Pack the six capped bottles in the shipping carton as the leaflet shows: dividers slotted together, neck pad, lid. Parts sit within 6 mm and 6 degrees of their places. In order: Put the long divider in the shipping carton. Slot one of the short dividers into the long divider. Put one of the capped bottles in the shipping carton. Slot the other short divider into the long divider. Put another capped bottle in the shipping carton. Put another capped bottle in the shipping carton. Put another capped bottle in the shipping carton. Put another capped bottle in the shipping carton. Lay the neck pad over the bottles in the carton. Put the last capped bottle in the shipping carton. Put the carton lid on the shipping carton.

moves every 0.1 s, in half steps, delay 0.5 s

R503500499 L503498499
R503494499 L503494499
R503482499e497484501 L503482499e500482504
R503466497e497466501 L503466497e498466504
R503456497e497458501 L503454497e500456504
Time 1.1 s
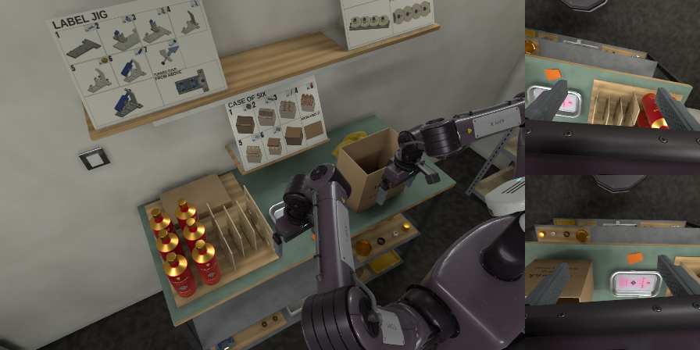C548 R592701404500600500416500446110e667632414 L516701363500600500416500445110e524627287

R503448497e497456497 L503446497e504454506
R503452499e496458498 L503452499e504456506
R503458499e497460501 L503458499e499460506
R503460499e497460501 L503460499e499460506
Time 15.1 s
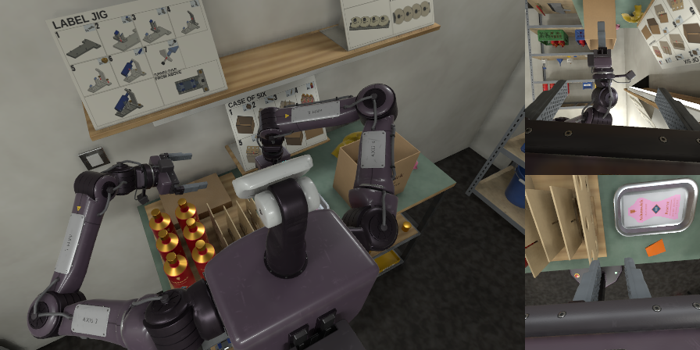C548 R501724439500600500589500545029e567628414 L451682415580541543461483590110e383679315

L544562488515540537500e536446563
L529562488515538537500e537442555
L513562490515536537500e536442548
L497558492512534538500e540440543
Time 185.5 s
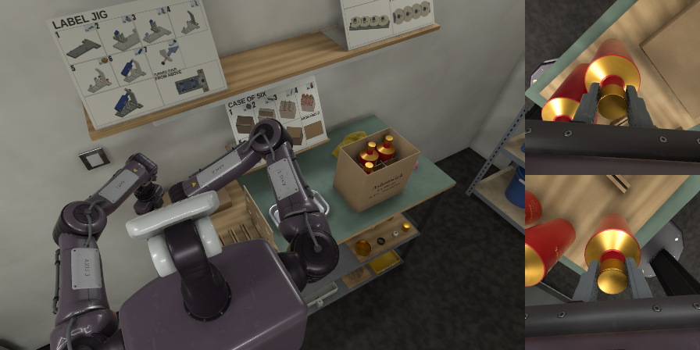C548 R439750387500600500595500469031e501641401 L394749421500600500532500595032e392654348

R504458500 L471472470
R504454502 L470474468
R505448504e511472489 L470468463
R508446506 L474462459
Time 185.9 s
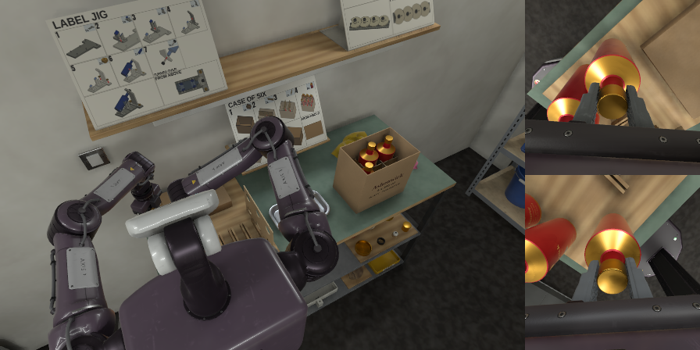C548 R439745387500600500595500469031e503638400 L391747419500600500532500595032e388650346

R509444504 L479458456
R509444504 L483454458
R509444504 L487450464
R508444506 L491442470
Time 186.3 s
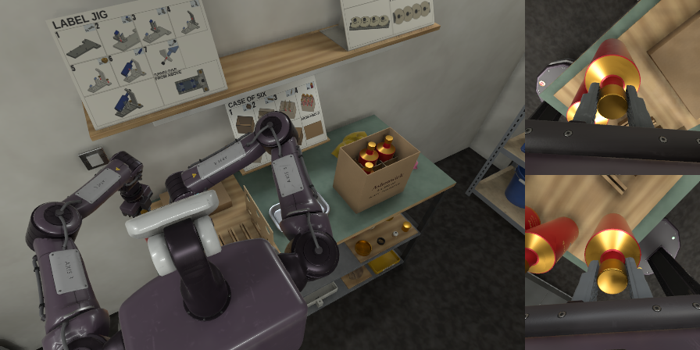C548 R439737388500600500595500469031e505635400 L386742414500600500532500595032e382647342

R508444508 L496436474
R508444506e508474486 L500432478
R507444503 L504428484e507462488
R508442506e509466480 L507424488e519454491
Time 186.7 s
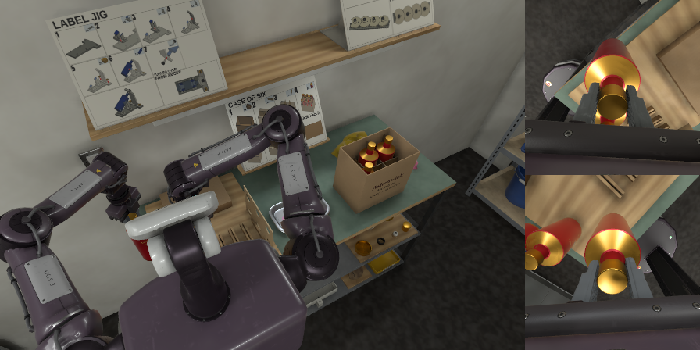C548 R441724390500600500595500469031e511627397 L380733405500600500531500595032e372639332

R510442507500502500500e507460473 L508424492e527452492
R510444507 L507422494e533450494
R510444507e506466475 L507422494
R509444508e505460467 L507422494e535458495
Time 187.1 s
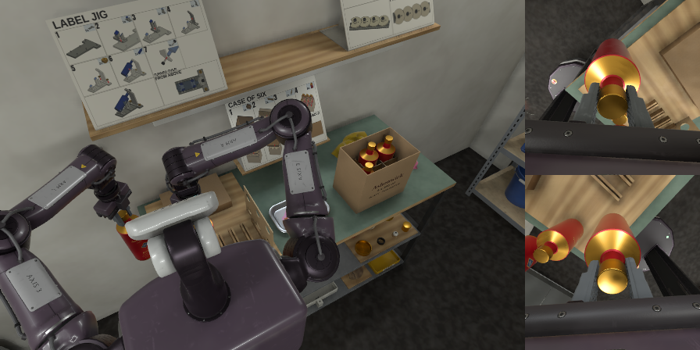C548 R442714392500600500595500469031e514623395 L378721400500600499532501595032e370633328

R509444508 L509428495e539458495
R510446507 L513432495
R509450504e501474472 L521442492e534472497
R507452505e497468466 L527452492e534472497
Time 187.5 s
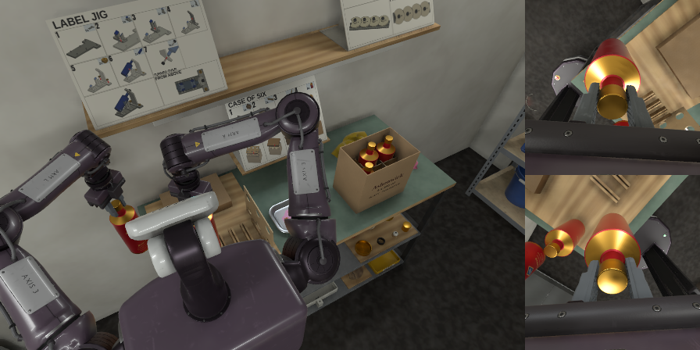C548 R444701394501600500595499469031e518613389 L380703399500600499532500595032e375620324

R507458503 L535464493
R506468501 L540474493
R504478502 L544484493e522488500
R502484501 L543490492e523486497
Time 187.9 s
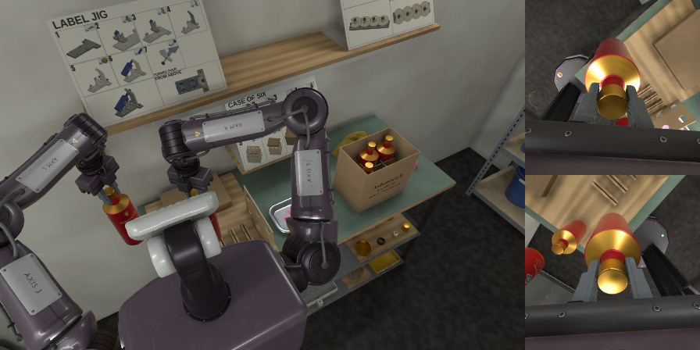C548 R445691396501600500595499469031e520608385 L381690399500600499532500595032e381613322

L534492491
L528492490500498500500
R502494496 L520492493
L513494495
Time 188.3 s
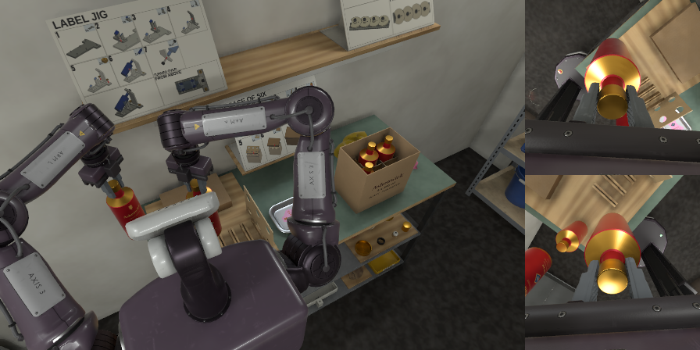C548 R447682397501600500595499469031e521603379 L389682398500600500532500595032e387607320

hold
hold
L502494494
L502494494
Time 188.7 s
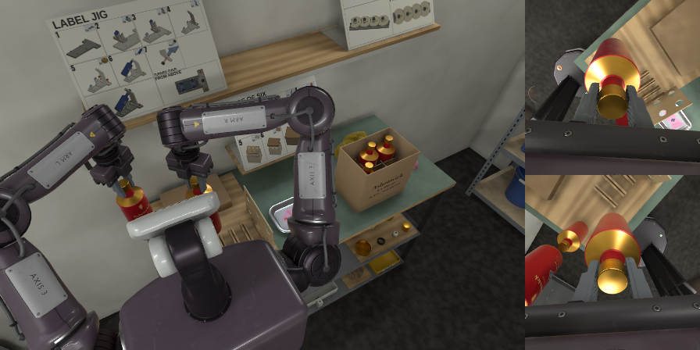C548 R447681398500600500595500469031e521602378 L396681397500600500531500595032e388605319

hold
hold
R502496494
hold
hold
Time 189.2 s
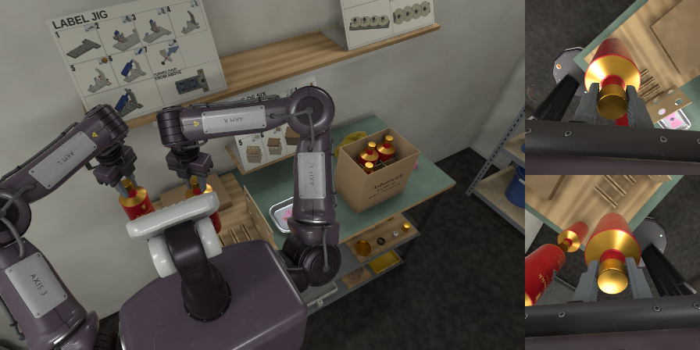C548 R447681398500600500595500469031e521602378 L398681397500600500531500595032e389605320

hold
B500499500
R502494494 B500496500
B500492500
B500487500
B500483500
B500479500
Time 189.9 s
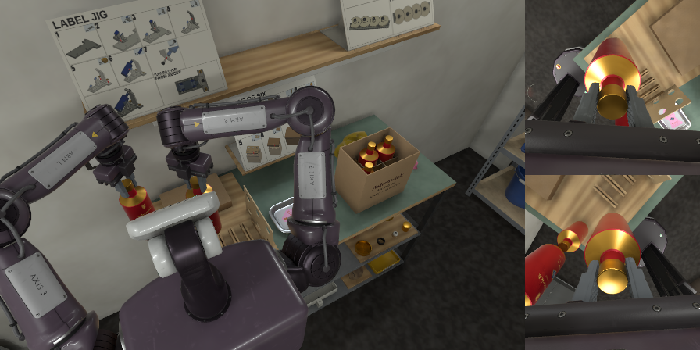C548 R447681398500600500595500469031e521602379 L398681397500600500531500595032e389605320

B500475499
B500471500
B499467500
B499463500
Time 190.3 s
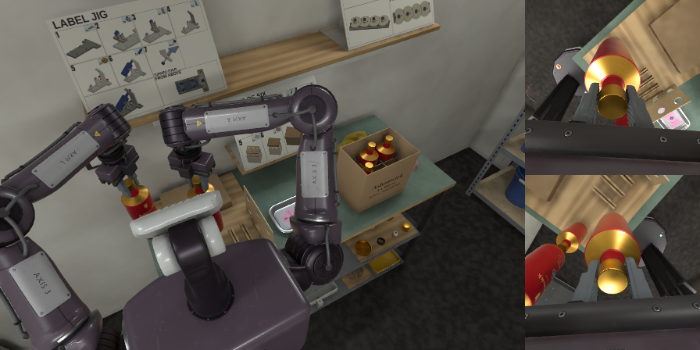C548 R450681399501600500595499469031e526602381 L401681398501600500531500595032e394605322

B500460500
B500457500
B500454499
B500451499
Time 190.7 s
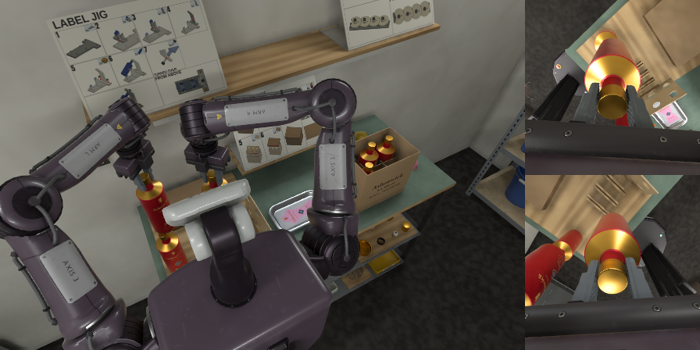C548 R461681405500600500595500469031e537602387 L412681404500600500531500595032e405605328

B499448500
B499446500
B499444500
B500442500
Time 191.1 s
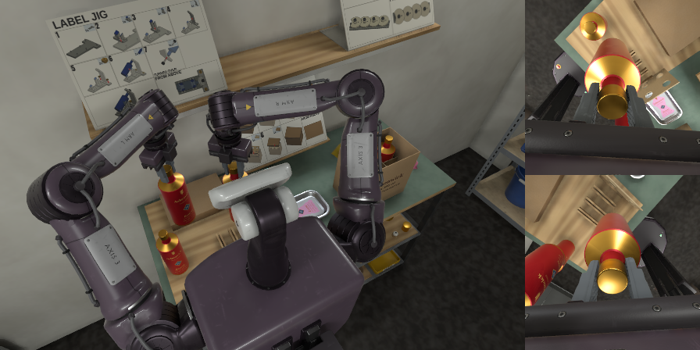C548 R475681411500600500595500469031e549602393 L426681411500600500531500595032e417605334

B500440499
B499439499
B499438500
B500437500
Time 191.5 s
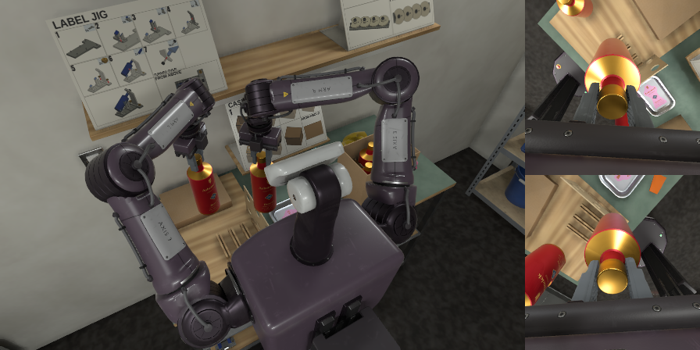C548 R499681424500600500595499468031e576602406 L450681423500600500531500595032e443605347

B500436500
B499436500
B499436499
B500437499
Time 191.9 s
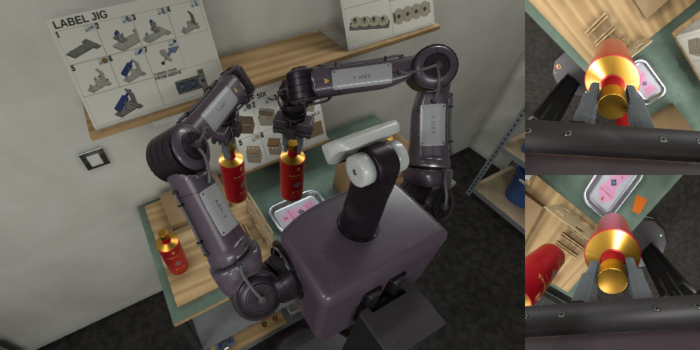C548 R520681434500600500595500468031e594602415 L471681434500600500531500595032e462605357

B500438500
B500439500
B499440500
B499441500
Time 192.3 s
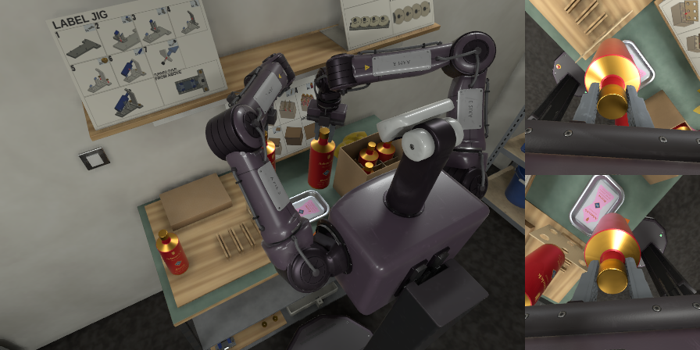C548 R549681449500600500595500468031e626602431 L500681448500600500531500595032e494605372

B499443499
B500445499
B500448500
B500450500
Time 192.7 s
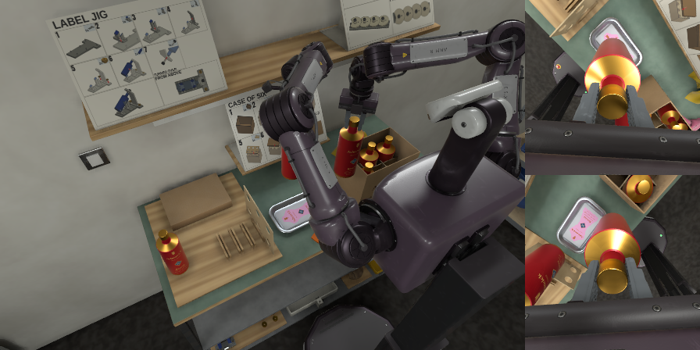C548 R571681460500600500595500468031e645602440 L522681459500600500531500595032e512605382

B499453500
B499456500
B500459500
B500462500
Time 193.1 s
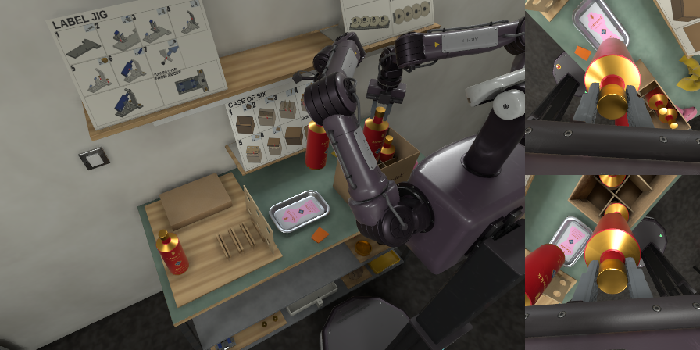C548 R594681471500600500595500468031e668602452 L545681471500600500531500595032e535605393

B500466500
B500470500
B500474500
B500478500
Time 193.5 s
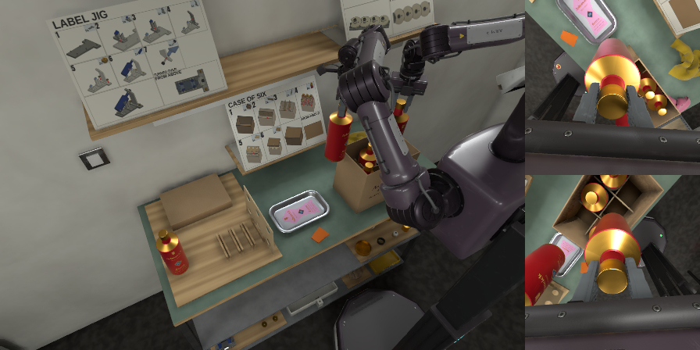C548 R613681481500600500595500468031e687602461 L564681481500600500531500595032e554605403

B500482500
B500486500
B500490500
B500494500
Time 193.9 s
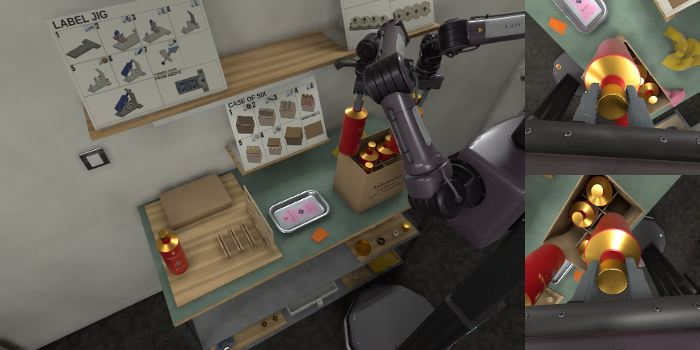C548 R627681488500600500595500468031e701602468 L578681488500600500531500595032e568605410

hold
hold
hold
hold
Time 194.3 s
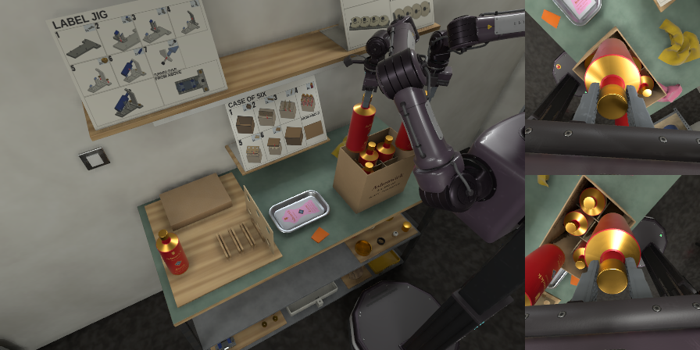C548 R635681492500600500595500468031e709602472 L586681491500600500531500595032e577605414

hold
hold
hold
hold
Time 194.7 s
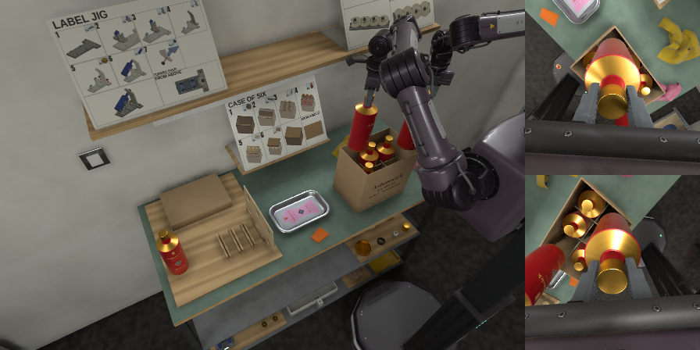C548 R636681492500600500595500468031e710602472 L587681492500600500531500595032e577605414

hold
hold
hold
R502496496 L502496496
